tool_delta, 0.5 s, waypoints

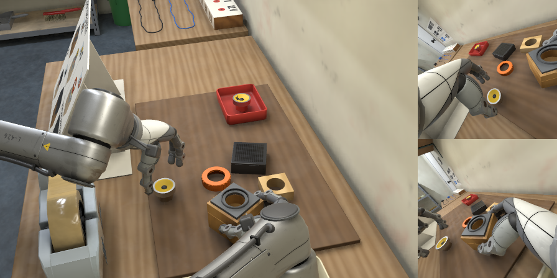R 28 619 586, -61 50 61, 71 0 71, 66, tips 12 10 134, 25 91 136, 7 92 135, -11 92 131. L -116 595 676, 1 100 3, -46 3 -89, 73, tips 11 -6 134, 25 -95 136, 7 -95 135, -11 -44 71. Base. Camera 668, -3 61 79, 100 5 0

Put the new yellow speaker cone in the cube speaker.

R498500501500500500485t502545489i498474496m500486498r500493500 L500502506500500500499t500500500i500500500m500500500r500500499 B500500500
